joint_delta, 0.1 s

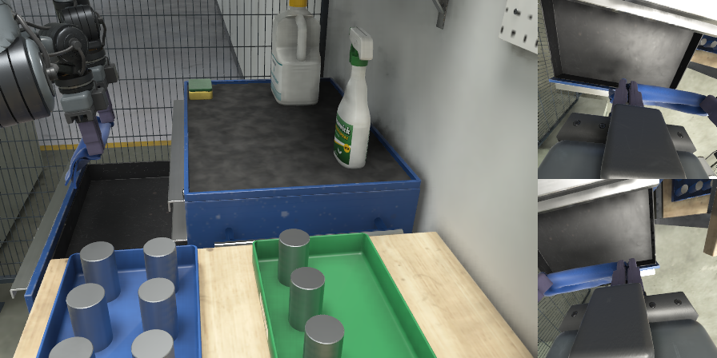R joints 15 25 -105 116 61 -91 43, 134 -32 1003, 13 0 -99, 0 -100 1, 8. L joints -5 47 -75 128 6 -79 74, 135 134 1004, 13 0 -99, 1 -100 0, 7. Torso joints 710. Camera 337 -972 1430, 14 87 -48, 99 -15 2

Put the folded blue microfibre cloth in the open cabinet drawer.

R487501501496500507499498 L509501474492510509509497
